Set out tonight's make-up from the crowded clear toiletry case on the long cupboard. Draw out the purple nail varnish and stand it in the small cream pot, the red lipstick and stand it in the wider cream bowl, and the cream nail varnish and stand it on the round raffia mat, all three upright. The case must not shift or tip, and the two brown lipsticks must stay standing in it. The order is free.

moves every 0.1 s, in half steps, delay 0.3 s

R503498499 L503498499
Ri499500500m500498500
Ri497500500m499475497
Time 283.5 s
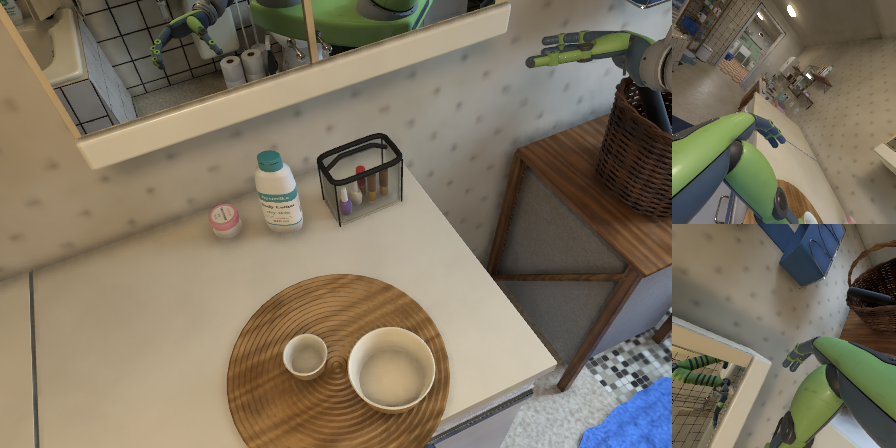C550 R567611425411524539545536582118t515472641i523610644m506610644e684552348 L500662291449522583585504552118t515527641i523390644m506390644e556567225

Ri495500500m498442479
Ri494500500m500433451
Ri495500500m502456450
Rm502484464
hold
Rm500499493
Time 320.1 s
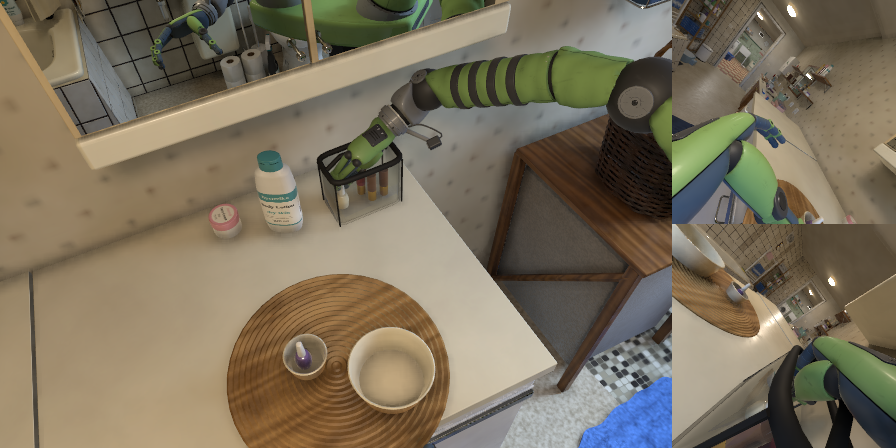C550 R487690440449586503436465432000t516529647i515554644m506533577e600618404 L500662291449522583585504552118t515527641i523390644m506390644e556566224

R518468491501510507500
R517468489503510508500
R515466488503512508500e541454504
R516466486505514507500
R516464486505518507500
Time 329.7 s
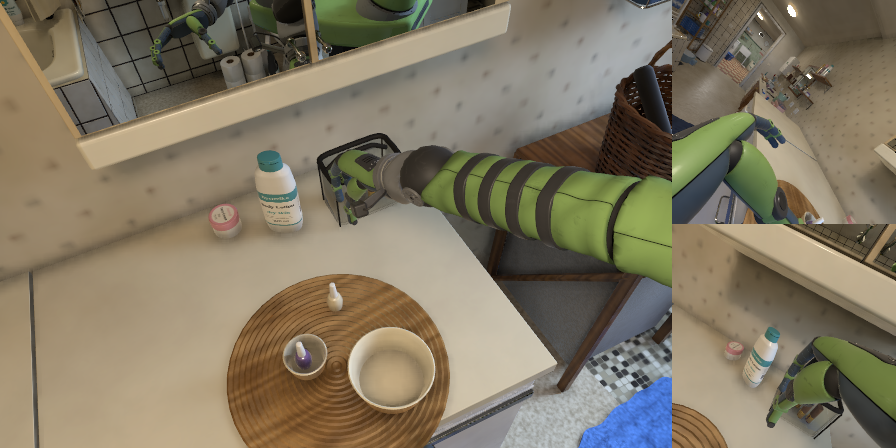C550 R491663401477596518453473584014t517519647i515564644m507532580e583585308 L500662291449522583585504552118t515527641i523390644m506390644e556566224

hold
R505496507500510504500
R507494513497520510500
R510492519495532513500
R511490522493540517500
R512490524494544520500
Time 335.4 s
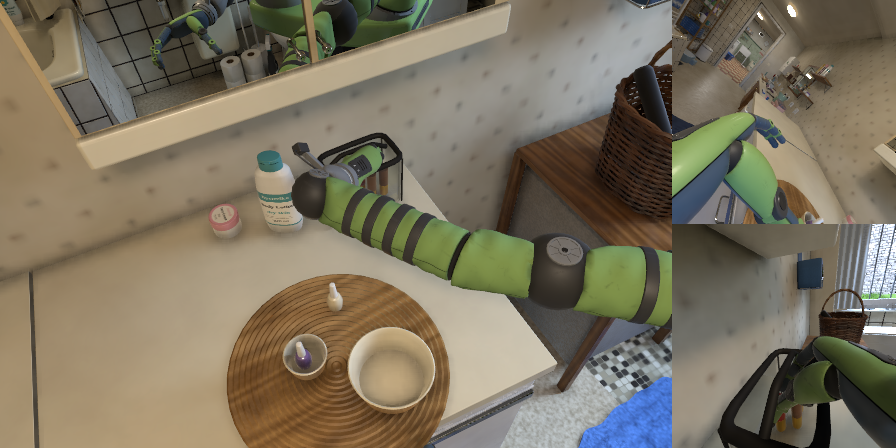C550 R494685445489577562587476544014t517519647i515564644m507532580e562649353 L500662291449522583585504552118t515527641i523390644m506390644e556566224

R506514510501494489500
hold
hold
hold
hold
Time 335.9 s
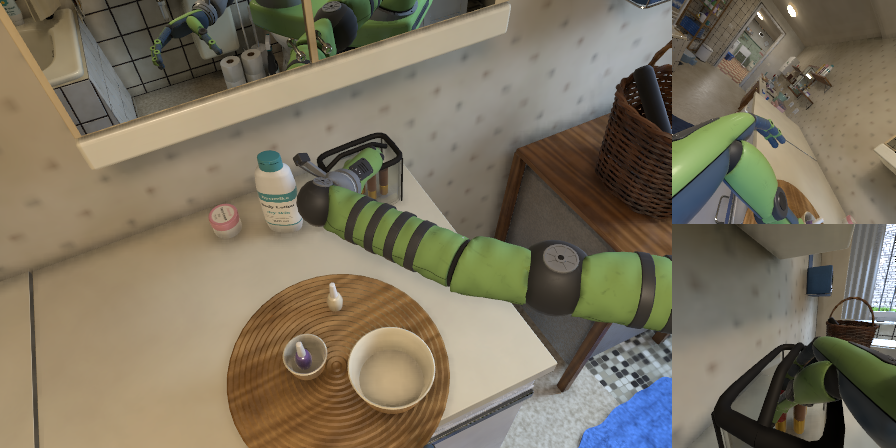C550 R495689448493578562581469549014t517519647i515564644m507532580e562652353 L500662291449522583585504552118t515527641i523390644m506390644e556566224

hold
hold
hold
R506498497
hold
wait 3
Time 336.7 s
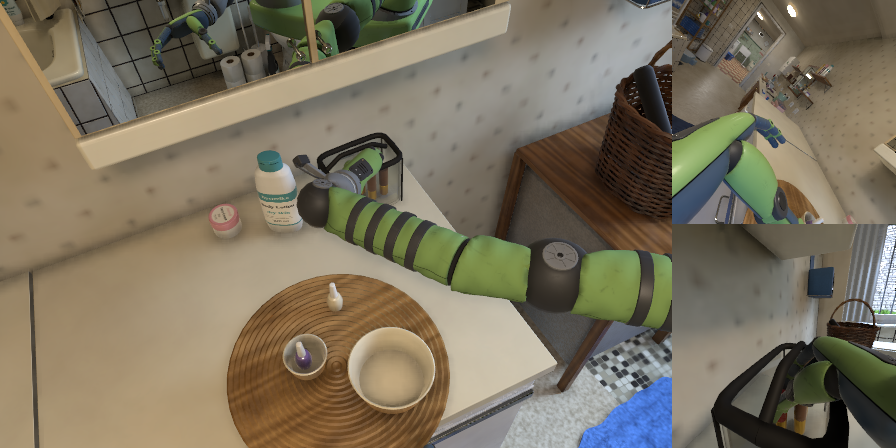C550 R495690448493578563581467549014t517519647i515564644m507532580e563652354 L500662291449522583585504552118t515527641i523390644m506390644e556566224

Rt498502500i500497500
Rt498504500i500495500
Ri500494500m500501501
Rt498504500i500494500
Ri500497500
Rt499501500i500497499m500501500
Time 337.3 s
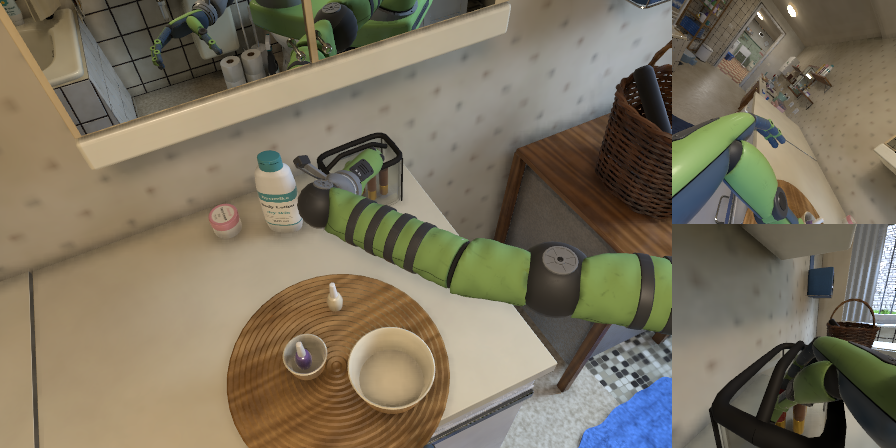C550 R496690448493578563581467549010t517522647i515562644m507532580e562652352 L500662291449522583585504552118t515527641i523390644m506390644e556566224

Rt499501500i500496498m500501497
Rt499503500i500495498m500500496
Rm500500496
Rm500500496
hold
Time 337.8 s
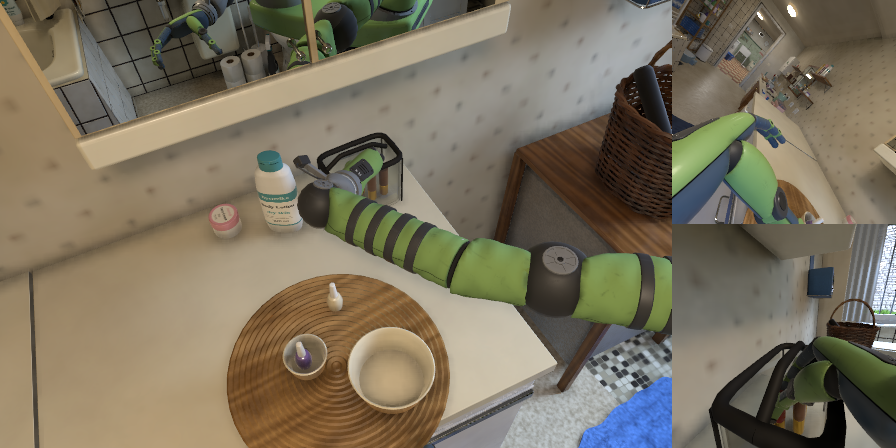C550 R496690448493578563581467549006t516524647i515558644m506533579e562652352 L500662291449522583585504552118t515527641i523390644m506390644e556566224

hold
R500490496498500504500
R498482490498502508500
R496476486498504512500
R495474484498506512500
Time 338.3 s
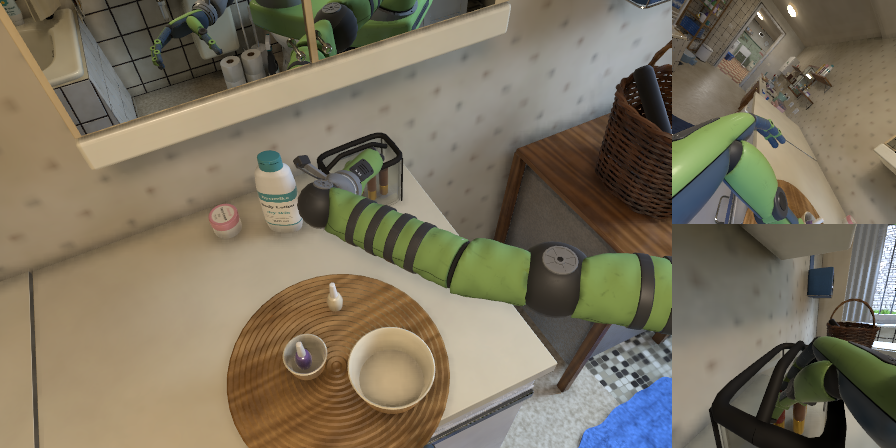C550 R496690448493578563581467549005t516524647i515557644m506533576e562652352 L500662291449522583585504552118t515527641i523390644m506390644e556566224

R495472484498506512500
R497470485496506512500
R499470484496506512500
R499470484497506510500
R502472483498506508500e500490504 Le499502502
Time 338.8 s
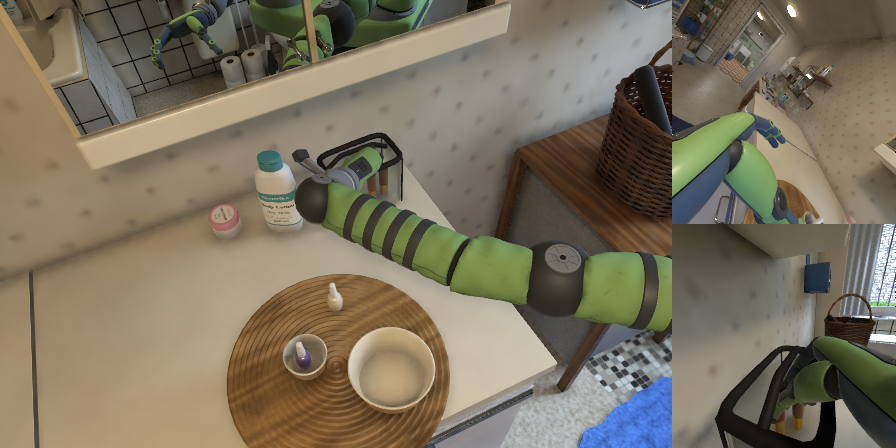C550 R494687446490578562584473548006t516524647i515558644m506533576e562650351 L500662291449522583585504552118t515527641i523390644m506390644e556566224

R504470484497506505500
R504470484498506504500
R507470483
R508470481500504500500
R508472480502504501500
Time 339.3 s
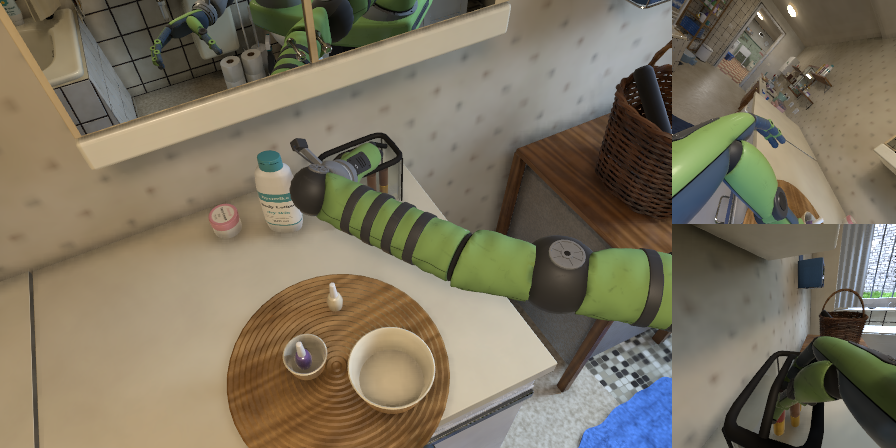C550 R493681443488578561587479545006t516524647i515558644m506533576e562646350 L500662291449522583585504552118t515527641i523390644m506390644e556566224

R508472477503504499500
R508470477505504498500
R509466475508502497500
R510462476511500497500
R509458478513498498500
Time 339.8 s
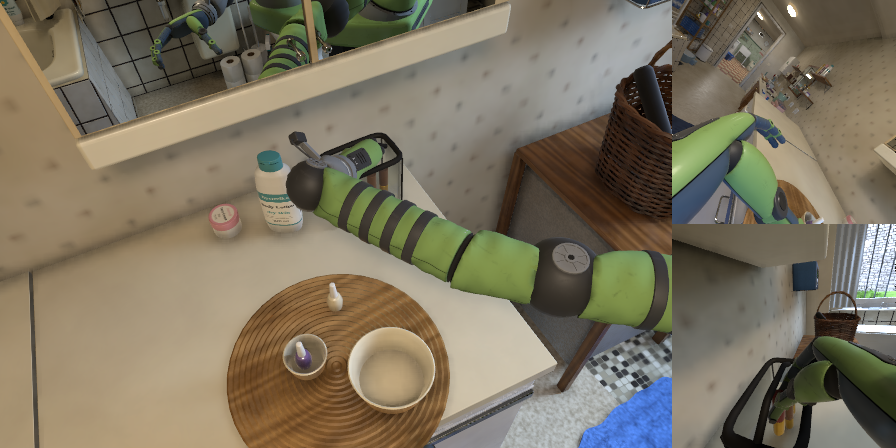C550 R494676440489578561589480542006t516524647i515558644m506533576e561644347 L500662291449522583585504552118t515527641i523390644m506390644e556566224

R508454480514494499500
R508450484514492499500
R507450488513490498500
R506446489509490496500
R505442491506490494500e502490470
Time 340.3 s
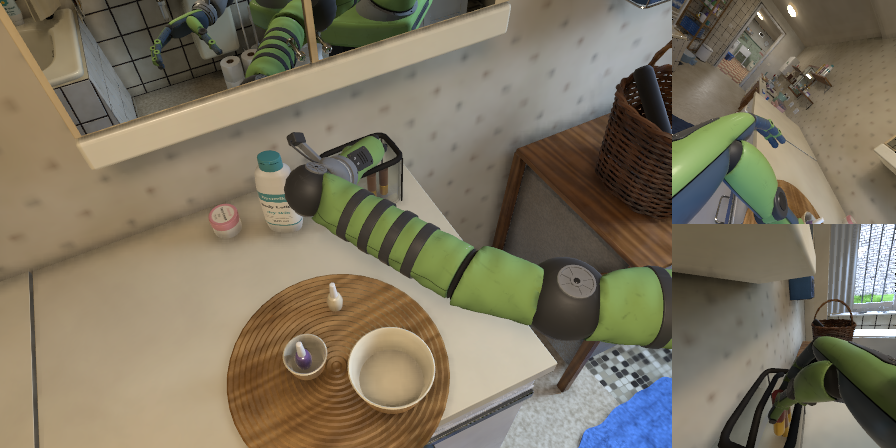C550 R495669436490574566588476541006t516524647i515558644m506533576e560643338 L500662291449522583585504552118t515527641i523390644m506390644e556566224

R506438492502490492500e502484479
R507436490499490493500
R509442482499492493500
R510450476498492495500
R508466480499494497500
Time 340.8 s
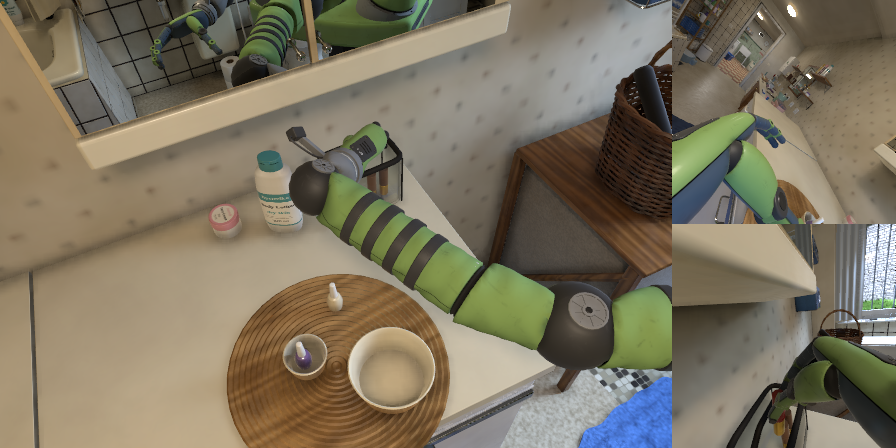C550 R495659434487571569584471545006t516524647i515558644m506533576e559642329 L500662291449522583585504552118t515527641i523390644m506390644e556566224

hold
R505492496
hold
hold
hold
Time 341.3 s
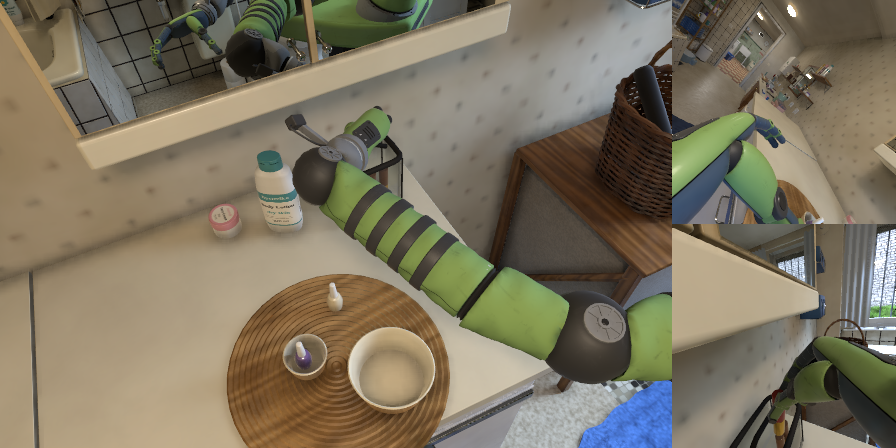C550 R497650431486572568581469550006t516524647i515558644m506533576e560638323 L500662291449522583585504552118t515527641i523390644m506390644e557566224

hold
R502498501
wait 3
R506494485500496500500
R509488466500492500500
R513488432498482499500
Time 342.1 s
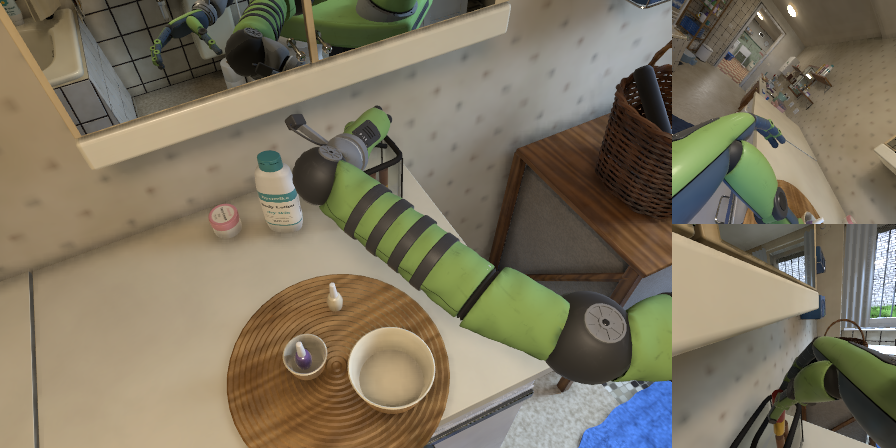C550 R496650431486572568581469550006t516524647i515558644m506533576e560638323 L500662291449522583585504552118t515527641i523390644m506390644e557566224

R517490407498472499500e525510359
R522502390498462499500e536514333
R524510386498456499500e548514331
R524520386496454498500e556508342
R523524388497452496500
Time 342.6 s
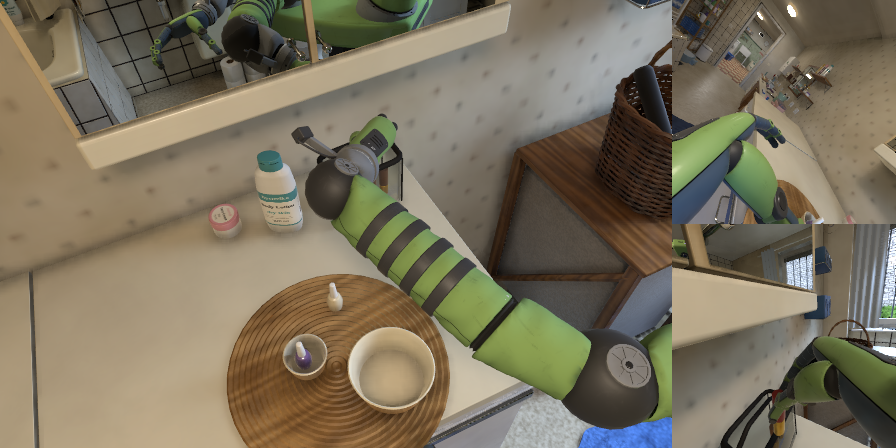C550 R497649421479573565576469558006t516524647i515558644m506533576e561637311 L500662291449522583585504552118t515527641i523390644m506390644e557566224

R522526390497452496500
R522526390497452496500
R521526387497452496500
R521524382497452496500
R522524381497452496500
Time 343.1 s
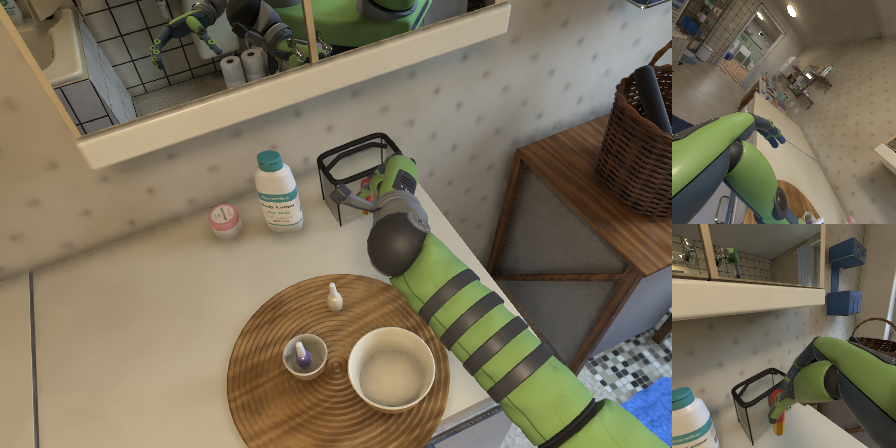C550 R500653398461574555553469579006t516524647i515558644m506533576e572638280 L500662291449522583585504552118t515527641i523390644m506390644e556566225

R521524380497452496500
R521524380498452495500
R521524380498452495500
R521526378498452495500
R521532378497452496500
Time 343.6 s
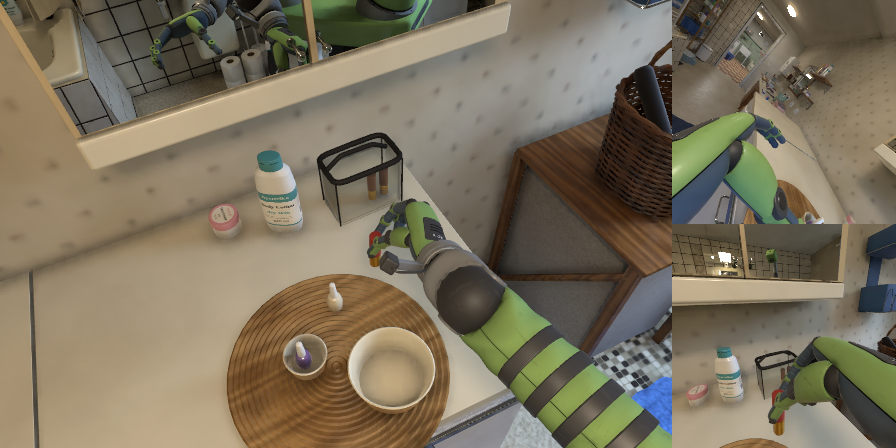C550 R503658375448576539525470592006t516524647i515558644m506533576e589630259 L500662291449522583585504552118t515527641i523390644m506390644e556566225

R520542384497454496500
R518550394499458497500
R513552419499466497500
R509546444499476497500
R506530472
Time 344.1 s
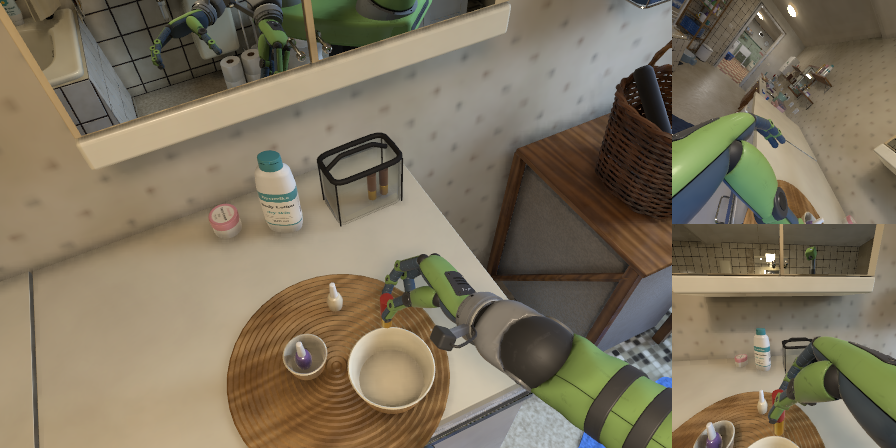C550 R506665351441578520494470595006t516524647i515558644m506533576e608611251 L500662291449522583585504552118t515527641i523390644m506390644e556566225

R505516487
hold
hold
hold
hold
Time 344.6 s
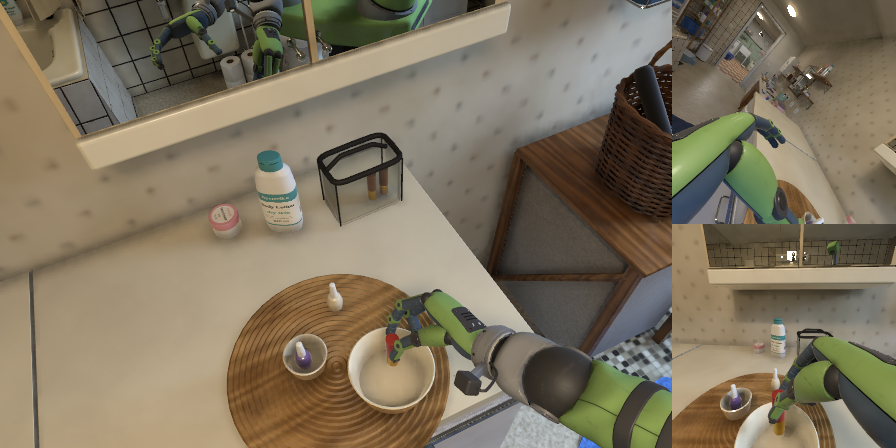C550 R507672341440579513481470594006t516524647i515558644m506533576e613599253 L499662291449522583585504552118t515527641i523390644m506390644e556566225

hold
hold
R503498504
hold
hold
R503498504
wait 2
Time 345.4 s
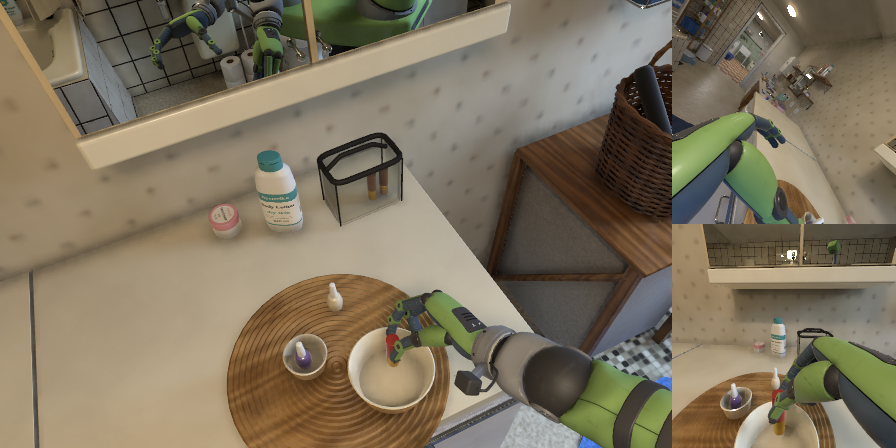C550 R507672341440579512481471594006t516524647i515558644m506533576e613599254 L499662291449522583585504552118t515527641i523390644m506390644e556566225

hold
R502514501
R502528501
R502546501502500501500
R502554501
R502558501
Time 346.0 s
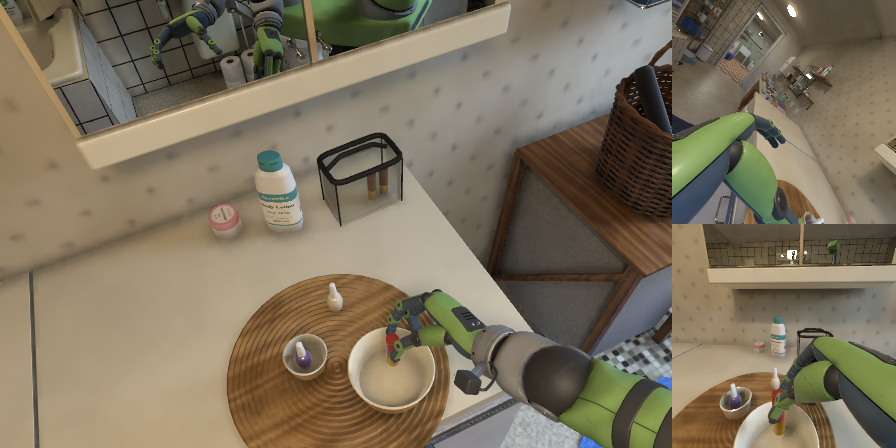C550 R507673341440579512481471594006t516524647i515558644m506533576e613598254 L500662291449522583585504552118t515527641i523390644m506390644e556566225

R502554501
R502548501
R503540499
R504530502
R504522502
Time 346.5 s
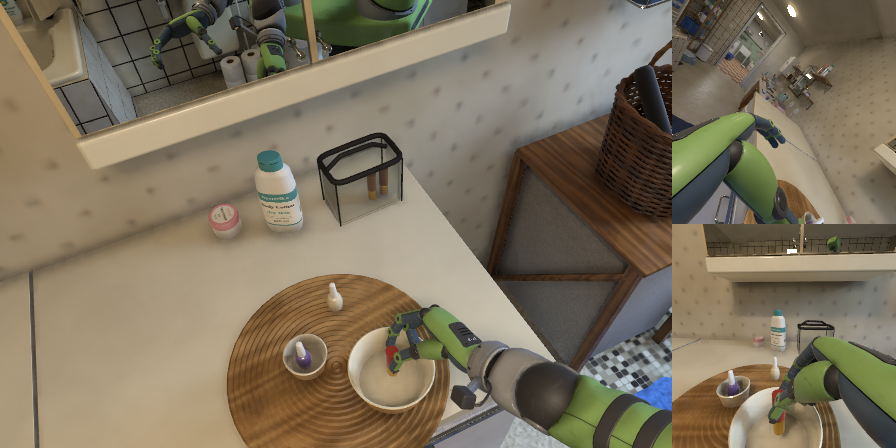C550 R507683341439579513481470593006t516524647i515558644m506533576e609603254 L499662291449522583585504552118t515527641i523390644m506390644e556566225

hold
Rt500502500i500497499
Rt500501500i500499500m500500499
R503500499t500499500i500501500m500500499
Rt500498500i500502500m500500499
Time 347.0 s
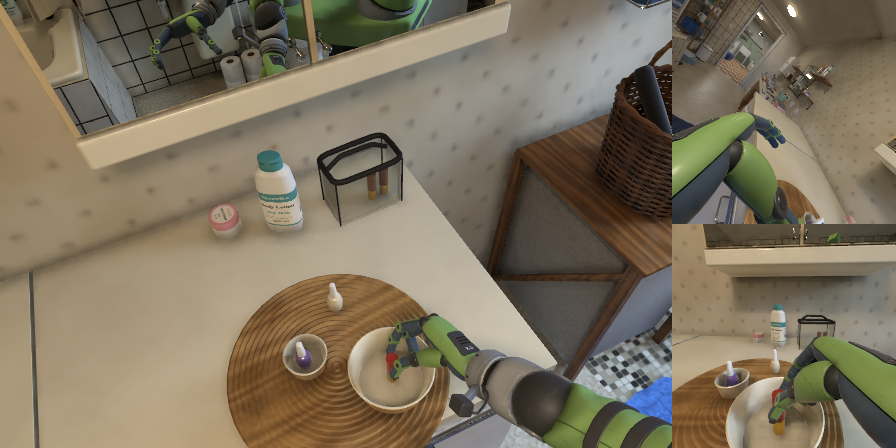C550 R507689341439578513481470593006t516524647i515558644m506533576e606605255 L499662291449522583585504552118t515527641i523390644m506390644e556566225

Rt500497500i500502500m500500499
Rt499497500i500503500m500500499
Rt499493500i500506500m500500501
Rt498491500i500508500m500500502
Rm501501502
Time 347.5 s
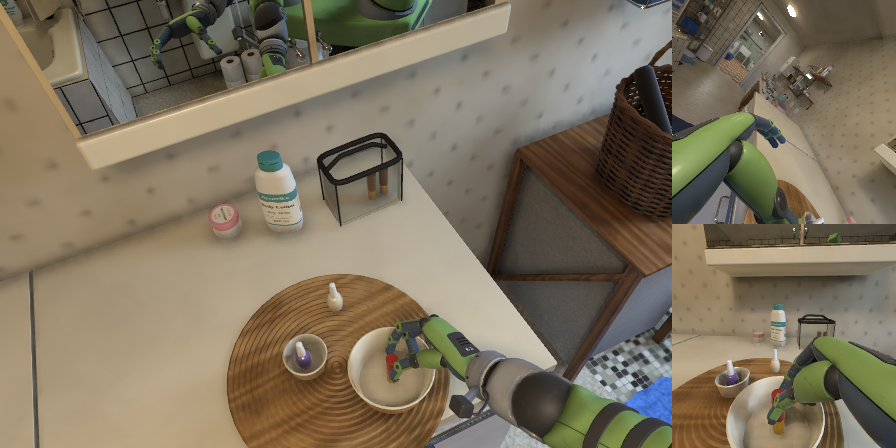C550 R507689341439579513481470593009t517522647i515560644m506533577e606605254 L499662291449522583585504552118t515527641i523390644m506390644e556566225

Rm501501502
hold
hold
Rt498498499
Rm500502502
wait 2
R506482501
R513462500
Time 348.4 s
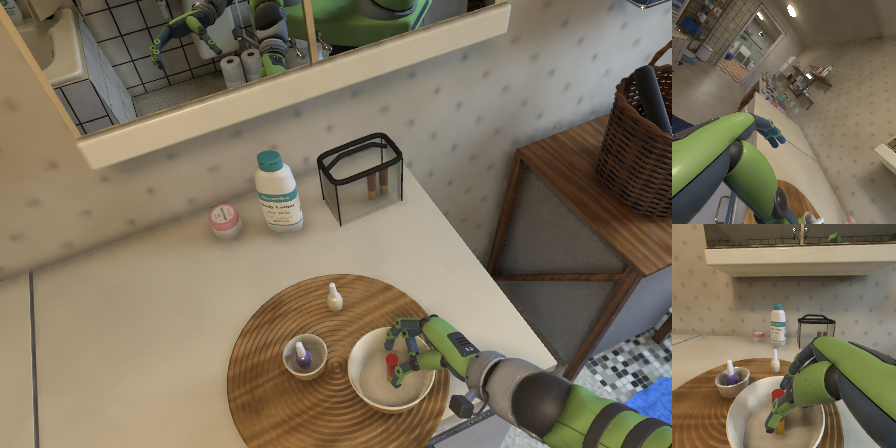C550 R507689341439579513481470593022t517514646i515569644m506532580e606605254 L499662291449522583585504552118t515527641i523390644m506390644e556566225

R522432500
R533408502
R543388513
R550376524
R553374537
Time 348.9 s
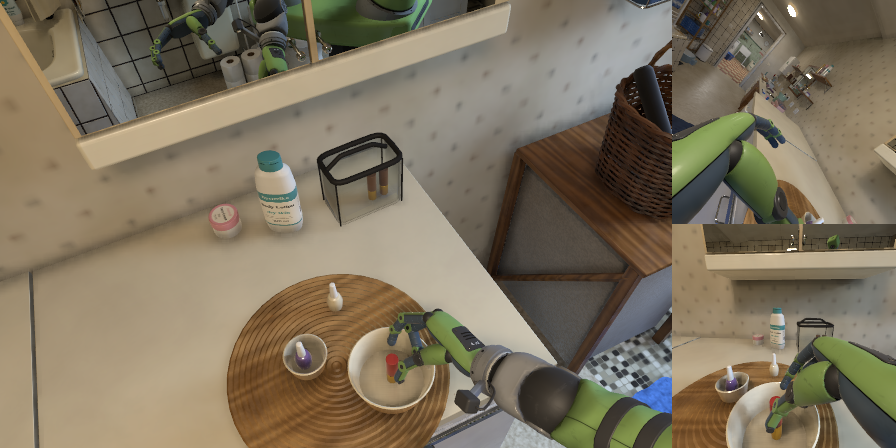C550 R509683341439578513481470593022t516514646i515569644m506533580e609603254 L499662291449522583585504552118t515527641i523390644m506390644e556566225

R553382541
R546402538
R534426529
R522456518
hold
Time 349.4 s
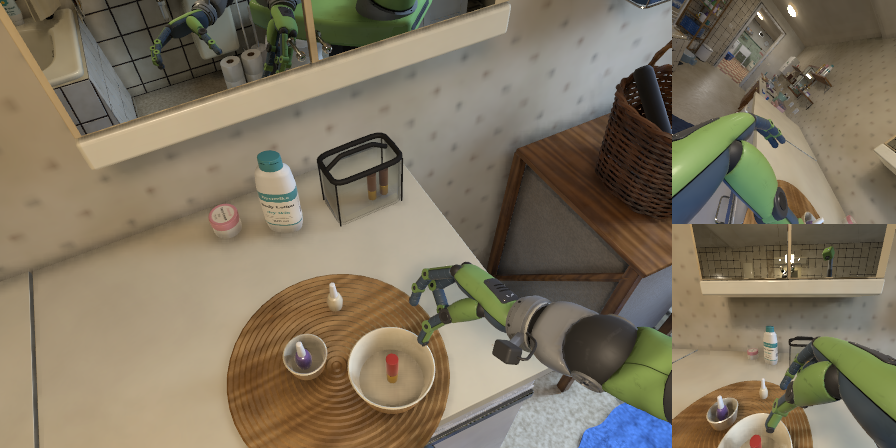C550 R517660346439578513481470593022t516514646i515569644m506533580e621587257 L500662291449522583585504552118t515527641i523390644m506390644e556566225

hold
R504496502
hold
hold
hold
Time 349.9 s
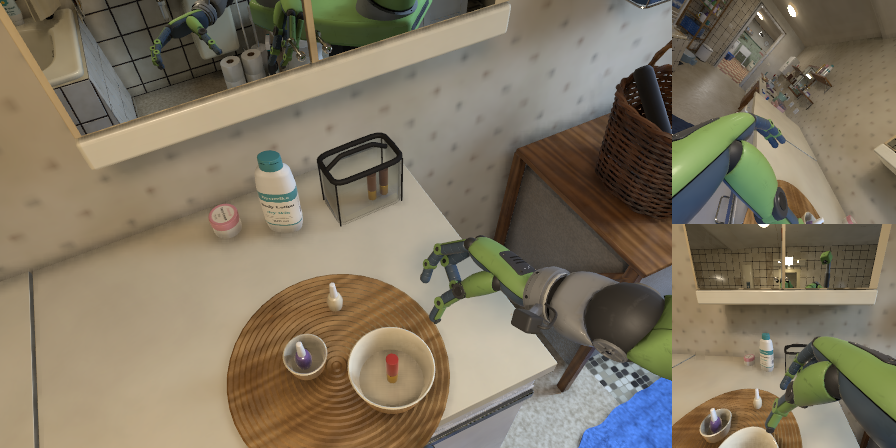C550 R521653349439579513481470593022t516514646i515569644m506533580e626581260 L499662291449522583585504552118t515527641i523390644m506390644e556566225

hold
hold
hold
hold
hold
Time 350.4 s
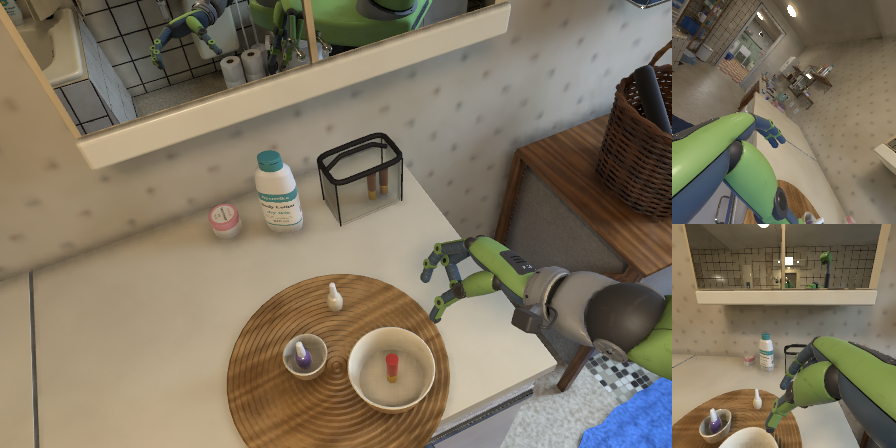C550 R521653349439579513481470593022t516514646i515569644m506533580e626581260 L500662291449522583585504552118t515527641i523390644m506390644e556566225

hold
hold
hold
hold
hold
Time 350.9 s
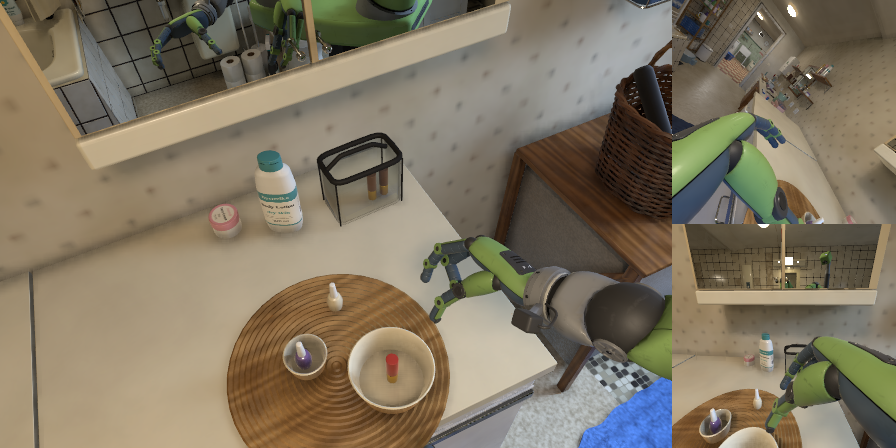C550 R521653349439579513481470593022t516514646i515569644m506533580e626581260 L500662291449522583585504552118t515527641i523390644m506390644e556566225

done
